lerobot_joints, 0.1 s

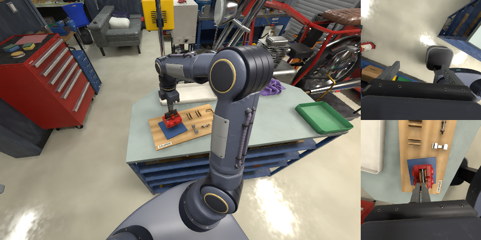R joints -25 24 -27 91 -11 68 95, 473 -233 172, 0 -1 -100, -100 1 0, 3. L joints 12 -5 -1 93 -20 88 -13, 335 380 286, 0 0 -100, 0 -100 0, 110. Torso joints 530. Base. Head -30 51. Camera 38 -38 658, 54 -32 -78, -50 -87 0
{"right_j1.pos": -24.9, "right_j2.pos": 23.7, "right_j3.pos": -26.5, "right_j4.pos": 90.8, "right_j5.pos": -10.8, "right_j6.pos": 68.3, "right_j7.pos": 95.2, "right_grip.pos": 3, "left_j1.pos": 11.8, "left_j2.pos": -5.3, "left_j3.pos": -0.7, "left_j4.pos": 92.6, "left_j5.pos": -19.6, "left_j6.pos": 88.3, "left_j7.pos": -12.8, "left_grip.pos": 100, "t1.pos": 530.0, "forward.pos": 0.0, "left.pos": 0.0, "turn_left.pos": 0.0, "pan.pos": -30.1, "tilt.pos": 51.0}

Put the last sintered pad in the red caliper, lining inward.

{"right_j1.pos": -24.6, "right_j2.pos": 24.1, "right_j3.pos": -26.5, "right_j4.pos": 91.1, "right_j5.pos": -10.6, "right_j6.pos": 67.6, "right_j7.pos": 95.1, "right_grip.pos": 0, "left_j1.pos": 11.8, "left_j2.pos": -5.3, "left_j3.pos": -0.7, "left_j4.pos": 92.6, "left_j5.pos": -19.6, "left_j6.pos": 88.3, "left_j7.pos": -12.8, "left_grip.pos": 100, "t1.pos": 530.0, "forward.pos": 0.1, "left.pos": 0.0, "turn_left.pos": 0.0, "pan.pos": -30.1, "tilt.pos": 51.0}
